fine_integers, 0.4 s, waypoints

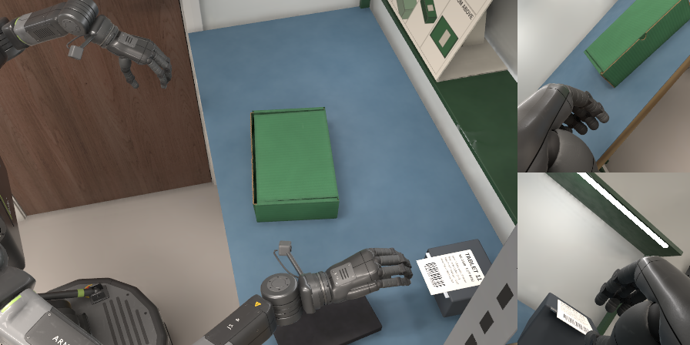R 710 -427 117, 81 -17 -56, 55 -9 83, 30, tips 15 24 124, 21 69 125, 4 69 125, -12 70 122, -27 72 109. L 444 246 153, 12 -7 -99, -84 53 -14, 60, tips 15 -9 125, 21 -84 126, 4 -84 125, -13 -85 122, -27 -87 109. Base. Camera 313 -782 1036, 23 58 -78, 91 -41 -4
70951,-42664,11698,17441,14504,7544,2971,1488,2434,12409,2079,6919,12550,376,6891,12539,-1211,7025,12184,-2747,7198,10917,44432,24610,15332,-14818,26842,-1895,6021,1469,-868,12473,2111,-8395,12560,367,-8382,12546,-1279,-8502,12186,-2741,-8666,10925,0,0,0

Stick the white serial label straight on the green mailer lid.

73329,-43384,8081,17282,13749,7881,3018,1489,2353,12433,2077,6864,12559,377,6802,12493,-1215,7038,12188,-2751,7182,10916,44494,24650,15284,-14828,26859,-1918,6066,1484,-888,12460,2108,-8412,12560,370,-8399,12549,-1276,-8520,12187,-2742,-8661,10927,21,13,2
